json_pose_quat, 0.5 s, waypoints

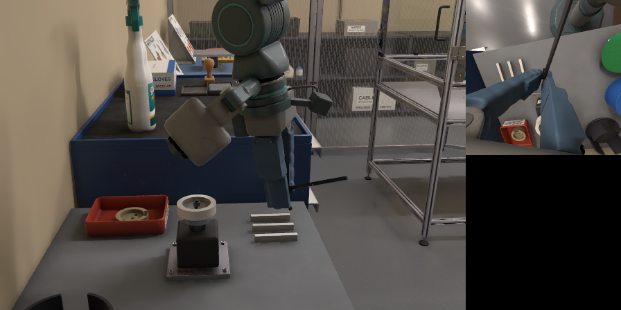R 401 -267 108, -16 -6 -98, 22 97 -10, 4. Camera 354 342 392, 17 -92 -34, -98 -18 0
{"arm": {"position": [0.401, -0.267, 0.108], "rotation": [0.077, -0.113, -0.990, 0.040], "gripper": 0.004}}

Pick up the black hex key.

{"arm": {"position": [0.436, -0.257, 0.127], "rotation": [0.076, 0.296, -0.952, -0.017], "gripper": 0.000}}
